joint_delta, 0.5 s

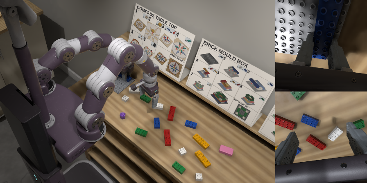R joints 4 26 6 114 0 33 6, 424 -213 193, 0 0 -100, 18 98 0, 94. L joints -10 66 17 52 0 44 -76, 576 99 23, 0 1 -100, 100 6 0, 31. Torso joints 805. Base. Camera -405 -883 1448, 49 44 -75, 69 -73 2

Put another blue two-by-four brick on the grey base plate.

L500503500498500499499523 B500500500
